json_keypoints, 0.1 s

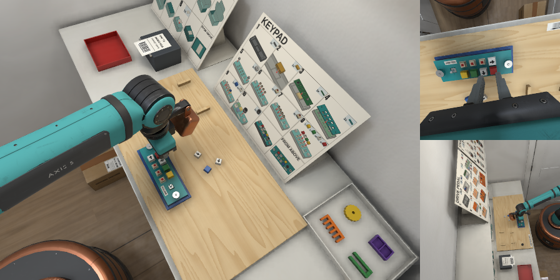R 638 144 88, 0 0 -100, -5 100 0, 25. Camera 549 -165 721, 31 37 -87, 84 -54 7
{"arm": {"points": [637.8, 144.1, 208.4, 639.4, 121.9, 88.3, 637.2, 167.0, 88.4]}}

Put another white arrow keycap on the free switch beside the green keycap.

{"arm": {"points": [691.9, 122.3, 209.5, 697.6, 99.5, 89.5, 686.7, 145.9, 89.6]}}
